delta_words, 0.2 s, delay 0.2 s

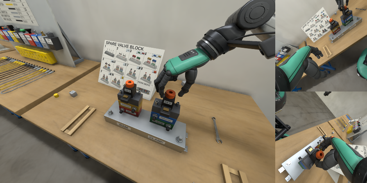R 116 204 237, 0 100 1, -100 0 4, 45, tips 15 17 124, 24 76 126, 6 77 126, -10 40 62, -21 39 57. L -347 126 47, 0 100 -1, -40 -1 -91, 55, tips 15 -12 124, 24 -81 125, 6 -82 126, -9 -40 66, -22 -39 59. Base. Camera 429, 2 65 76, 100 -2 0

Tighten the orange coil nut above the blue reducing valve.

R away 3 ccw 52 tipleft 1 close 15t501508499i500494499m500494499r500500503l500500502 L right 0t500500500i500499500m500500500r500500499l500500500 B500500500
